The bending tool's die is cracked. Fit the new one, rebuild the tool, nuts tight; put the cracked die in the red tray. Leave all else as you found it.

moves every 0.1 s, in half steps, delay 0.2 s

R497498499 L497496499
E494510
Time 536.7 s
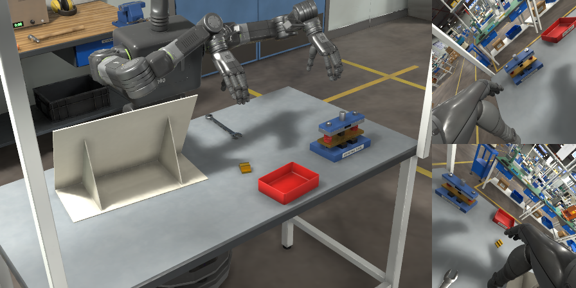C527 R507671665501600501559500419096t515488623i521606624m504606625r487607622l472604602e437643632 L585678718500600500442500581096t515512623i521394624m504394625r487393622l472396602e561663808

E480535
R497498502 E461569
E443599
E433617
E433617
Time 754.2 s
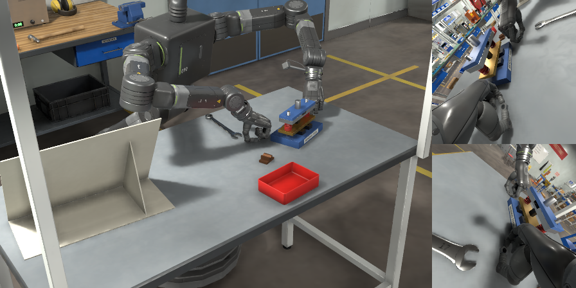C527 R526722676499600501588500547005t518532606i518560607m506545563r490541557l478542552e435656635 L576723721500600501515499599005t518467606i518440608m506455563r490458557l478459551e574653819

R500474503 L498472501e498484501
R498446501 L498448501e496474505
R497414500 L498418504e494466512
R498382501 L496386505e491456514
R496368505500496500500 L496368501500494500500e490452513
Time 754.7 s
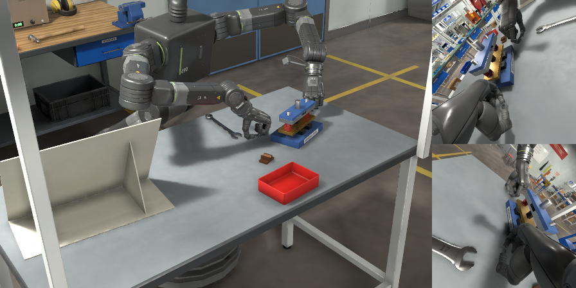C527 R526717676499600501588500547005t518533606i518560608m506545563r490543556l478542551e434653635 L576717721500600501515499599005t518467606i519440608m506455563r490457556l478459551e574650820

R483372518500478500500e498474504 L492376486500468500500t501492496i501509495e486434498
R471398532501458502500t501509496i502490495e501474504 L488404471500438500500t501492497e483424480
R488440544501438502500e535484506 L488438461500422500500e480420467
R514478555500424500500e576500511 L487468460500418500500e480426450
R543500543500414500500e610520517 L490488460500414500500e479434433
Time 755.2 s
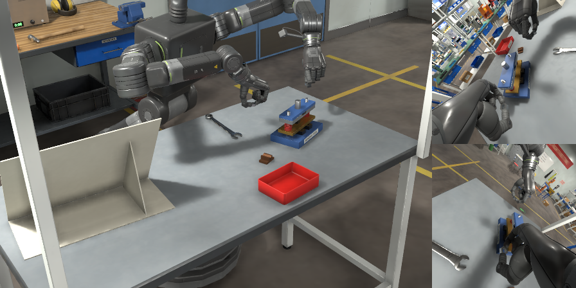C527 R523688679499600501581500559005t518533606i518560608m506545563r490543556l478542551e432644636 L575689719500600500494500600005t518467606i518440608m506455563r490457556l478459551e570635821

R562502516500410500500t500508496e630524530 L491494459500410500500e475438414
R570500487500412500500i501491495e635522543 L493496460499410498500e472446403
R569498468500416500500e631516557 L490498463499416498500e468456401
R564498459500422500500e623508567 L489498468499424498500e469470403
R548500467500442500500 L490502477500442500500e475484424
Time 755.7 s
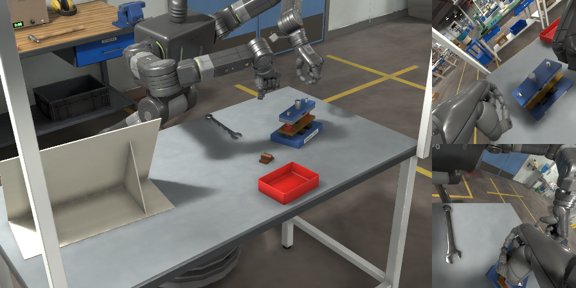C527 R534686685499600500522500598005t518532606i518560608m506545563r490543556l478542551e458647642 L573685709500600501428499569005t518468607i518440608m506455563r490457556l478459551e565619803

R530500477499464498500 L495500486500462500500
R520500483497476500500 L496500491499476498500
R515502486497480500500 L494502492499480498500
R516502488497480500500 L494502492500480500500
R516504485497480500500 L497502492500478500500
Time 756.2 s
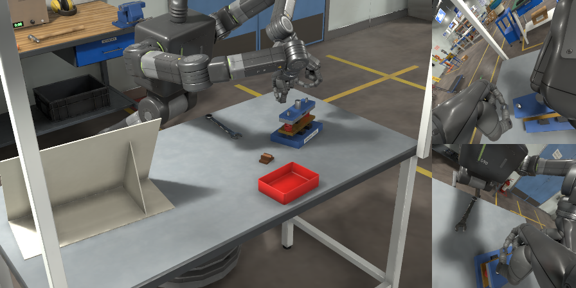C527 R546686678499600501476499597005t518532606i518560608m506545563r490543556l478542551e479648655 L571685703500600500405500530005t518468607i518440608m506455563r490457556l478459551e559614787

R518502487498478501500 L496500491500478500500
R516506491500478503500e547488559 L496502491500480500500
R516506491500478500500e549474568 L496502491500480500500
R512514489499484498500e538484557 L498516494500482500500
R508530491498490497500e525508534 L498536497500486500500e512534476
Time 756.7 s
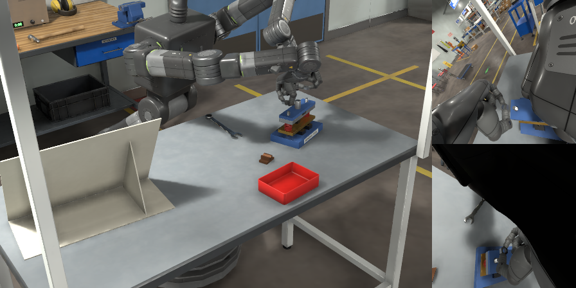C527 R550687675498600500458499591005t518532606i518560608m506545563r490543556l478542551e489648666 L570686700500600500401500512005t518468607i518440608m506455563r490457556l478459551e557614779

R503536498 L498538497500492500500e518540484
R500522500 L499520498500496500500
R497504502 L498502501
hold
L498498501
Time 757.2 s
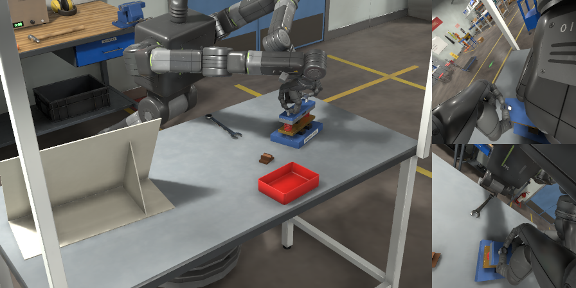C527 R553693673499600500451500587005t518532606i518560608m506545563r490543556l478542551e494647673 L570693699500600500400500502005t518468607i518440608m506455563r490457556l478459551e558620774

hold
hold
R497498502500498500500
hold
R498498504 L497500500
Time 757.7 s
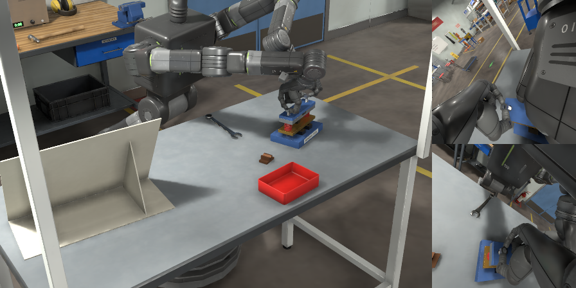C527 R553693673499600499451500587005t518532606i518560608m506545563r490543556l478542551e494647673 L570693699500600500400500502005t518468607i518440608m506455563r490457556l478459551e558620774

R499498506 L499504498
L499506498
R495500504 L500504500
R497500502 L500502500
hold
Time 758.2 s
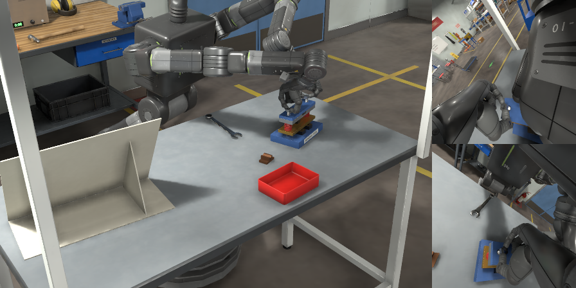C527 R553693674499600499450500587005t518532606i518560608m506545563r490543556l478542551e495648674 L570694699500600500400500502005t518468607i518440608m506455563r490457556l478459551e558620774

hold
R498500504 L500498503
R496500505 L498500504
Lt500492496
R494498502 L497500502
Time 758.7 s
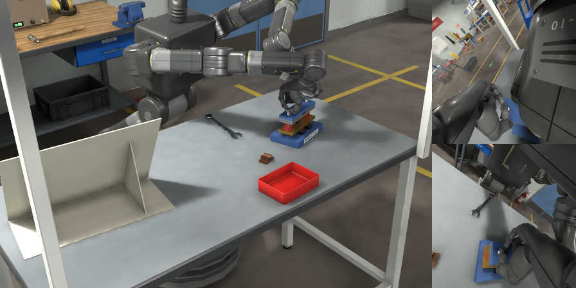C527 R553694674499600499450500587005t518532606i518560608m506545563r490543556l478542551e495648674 L571695699500600500400500502005t518468607i518440608m506455563r490457556l478459551e558621774

L496500501
R494500499 L496498498
L498498497e506512498
R497500500 L499498498e510518500
L500500503e512520503
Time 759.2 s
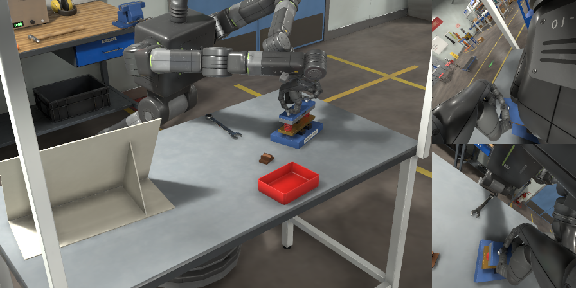C527 R553694674499600499450500587005t517532606i518560608m506545563r490543556l478542551e495648673 L570695699500600500400500502005t518468607i518440608m506455563r490457556l478459551e558621774

R498500504
R497500502 L498500501
L498500501
hold
R497498502
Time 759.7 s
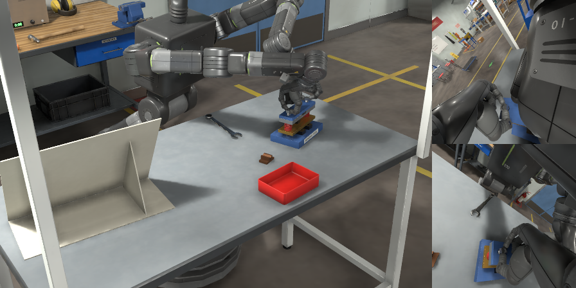C527 R553694674499600499450500587005t518532606i518560608m506545563r490543556l478542551e495648673 L571695699500600500400500502005t518468607i518440608m506455563r490457556l478459551e560624774

hold
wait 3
R495498504
hold
hold
R497500502 L497500500
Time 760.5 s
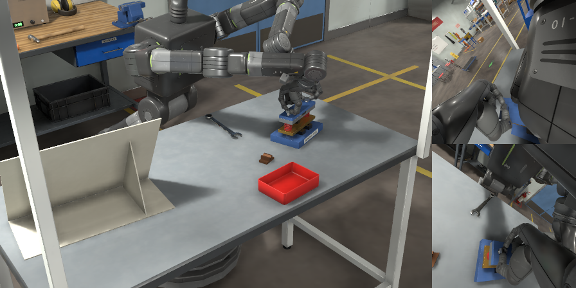C527 R553695674499600499450500587005t518532606i518560608m506545563r490543556l478542551e495648673 L571696699500600500400500502005t518468607i518440608m506455563r490457556l478459551e560624774

R497502502 L496502501
R498504501 L496504501
R497504500500508500500 L496504501500506500500
R497502500500540500500 L497504500501540502500
R497502500500578500500 L499504498501578502500
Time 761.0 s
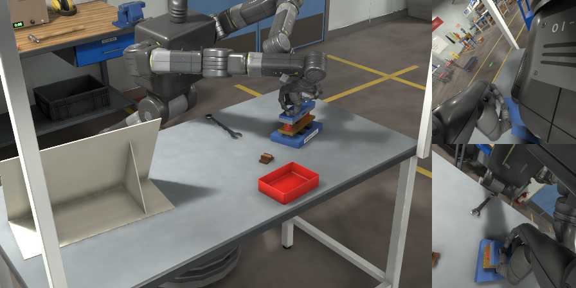C527 R553695674499600500450500587005t518532606i518560607m506545563r490543556l478542551e495649673 L571696699501600500400501501005t518468606i518440608m506455563r490457556l478459551e560624774

R496502498500602500500t500509496i502490495 L499504498500604500500t499491496i502510495e538518584
R496500498500614500500 L499502498500614500500
R494500499500608500500 L500502500500608500500e529526578
R494500499502598499500 L500502500498598501500e520524560
R493500500502590499500 L500502500498590501500
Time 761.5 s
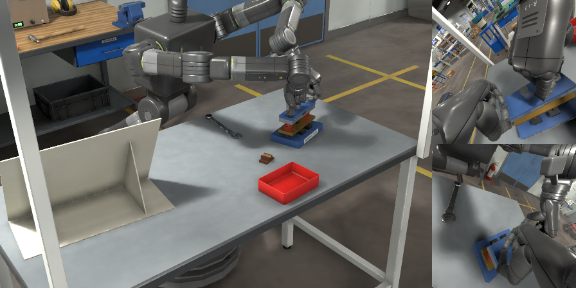C527 R553695673499600499512501599005t517532606i518560607m506545563r490543556l478542551e477645654 L571696698500600501421500561005t518468606i518440608m506455563r490457556l478459551e567627789

R494502502502584499500 L499502498500584500500
R494502502500580500500e453438498 L499502498499580498500e514534509
R494500502500580500500 L499502498497580500500e524590505
R494502505500582500500 L499502498498582501500e523608488
R495502506500584500500 L499504498500584503500
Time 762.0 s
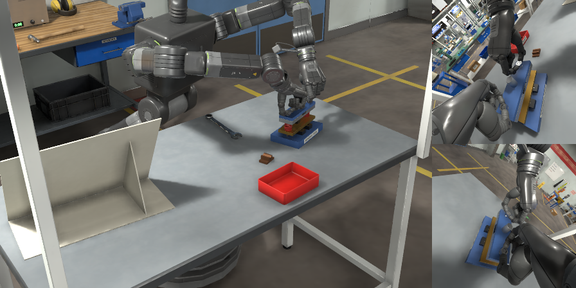C527 R553695672499600501579500561005t516532607i518560607m506545563r490543556l478542551e459634646 L571696698500600501487499599005t517468606i518440608m506455563r490457556l478459551e571634799

R494502505500582500500 L499504498500582500500
R492500503500570500500e533402600 L498502497498572501500
R492500506498558501500e526444571 L499502498498560501500
R494502505500552503500e521474544 L498502497500552500500
R494502505501552502500e520482537 L498502497500550497500
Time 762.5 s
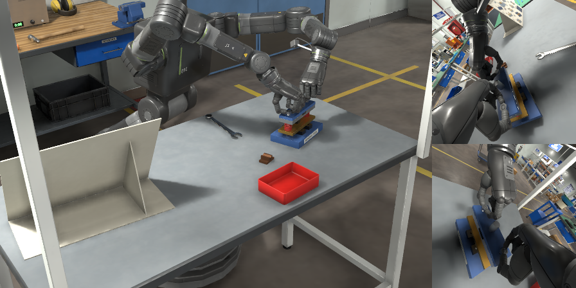C527 R552695672500600501600500497005t516533606i518560608m506545563r490543556l478542551e461607664 L571696697500600500553500585005t518468607i518440608m506455563r490457556l478459551e574653792

R492500506500560500500e525486536 L498502497500560500500
R493500508500578500500e532500526 L498502497500578500500
R495502506500592500500e541520512 L496502498500592500500
R496502508500598500500e550540500 L496502498500598500500
R496502508498598501500e556554495 L496504498502600499500
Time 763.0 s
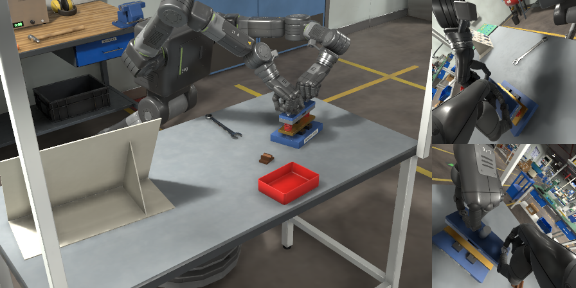C527 R551695672500600501585500448004t516533606i518561608m506545563r490543556l478542551e466603673 L570696697500600500588500547005t518468607i518440608m506455563r490457556l478459551e570655778

R496502508498576501500e548550494 L497502500502578499500
R498502507500538500500 L497500500500538500500
hold
R498500507501502502500
hold
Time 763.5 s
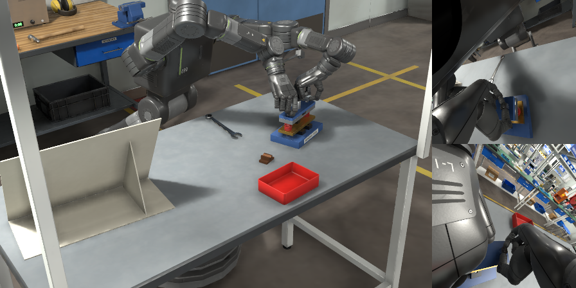C527 R550695673501600500534500406004t517533606i518561608m506545563r490543556l478542551e476612672 L570696697500600500598500482005t518467606i518440607m506455563r490457556l478459551e557653754

hold
R499500506500496500500t501506498i501492496 L498500501502496499500t500494497i501507497
R499500506500490500500t500502499i500497499e498514484 L497500500502492499500t500498499i500502499
R499500506500486500500t500499500i500501500e492516476 L497500500499490498500t500501500i500499500e507496510
R498502504500480500500t500498500i500501500e488522467 L498500501499480498500t500501500
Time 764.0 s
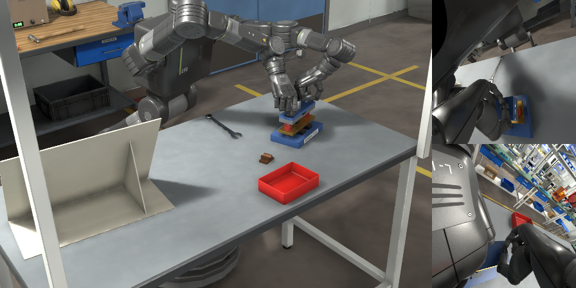C527 R550695673501600500534500406004t517533606i518561608m506545563r490543556l478542551e476612672 L570696697500600500598500482005t518467606i518440608m506455563r490457556l478459551e556653754

R500500503500446500500t500497501i500502500e463530440 L500498503500446500500t500503501i500498500
R500500500503410500500t500497500i500502500 L502498503500410500500t500503501i500498500
R499496498502392499500t500496500i500503499 L501496504498392501500t499504500i499496500e566502628
R500496500499392498500 L500496503497390500500i499496500
R500496500499402498500m500499504r500499502l500499502 L498496504498400501500m500501502r500501502l500501502
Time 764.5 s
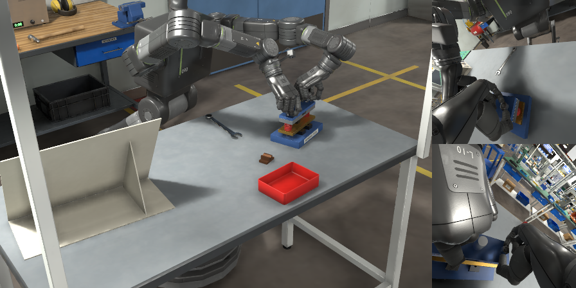C527 R551696673500600501566501425009t517531607i518565608m506545563r490543556l478542551e468618660 L570697696501600501598499518009t519470607i518437608m506455563r490457556l478459551e565653767

R502498499502412499500m500500506r500498506l500499503 L500498503497412502500i500499500m500501506r500501504e522484586
R502498496502420499500m500500506r500499504 L501498502498420501500l501502505
R502498499502424499500m500500506r500499506l501498506 L501498502497422500500m500500506r500501506l501501505e505458556
R499498498502424499500m500499505r500499505 L498498501499422498500m500500505r500500502l500500502
R500498500502422499500r500498503 L498496504498422501500m500500504r500500502l500500502e491438532
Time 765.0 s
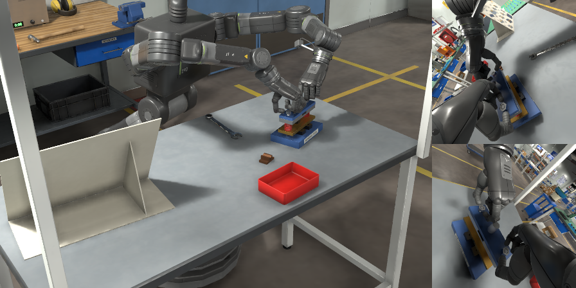C527 R551696673499600501600501498012t517528606i518567608m506544569r490541560l478541554e456628647 L571697697500600500553500585013t518473607i517434608m506456568r490458559l478460554e574650792

R498498501500422500500m500500502r500500502 L498496504498424501500m500500503r500500502l500500502
R500498503499422498500 L501496504500424500500
R500500503499422498500 L498498504500422500500r500500502
R500500503500420500500 L498498504500420500500l500500501e484462479
R501498504500416500500t501500500 L497498502500416500500r500501501e498502474
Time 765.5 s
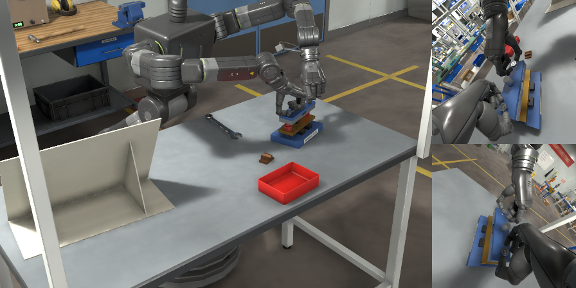C527 R552695672499600500580501560012t517528606i518567608m506544574r491540566l479539559e458644643 L571697698500600500489500599013t518473607i517434608m506456574r490459564l479461559e571634799

R499498506500410500500 L498498501500410500500r500501501
R501498504500400500500e595512566 L497498502500400500500
R498498504500392500500 L497496502499392498500
R498498504497390500500 L494496502499388498500
R496502505497398500500 L494498502500398500500
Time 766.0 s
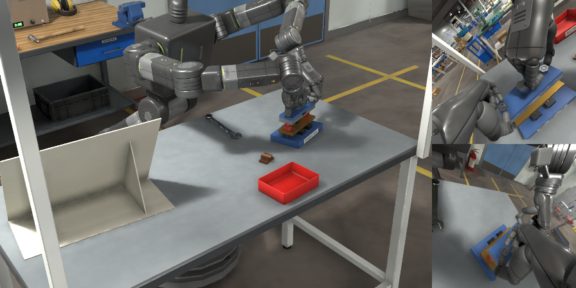C527 R553696673499600501516500599012t518528606i518567608m506544574r491541566l479539559e475652651 L571697698499600500423499564013t518473607i517433608m506456574r490460566l478461559e568629790

R496498505498434501500e570492590 L496498501503434500500
L497498502503472500500
R497494500496496501500
L496498501
hold
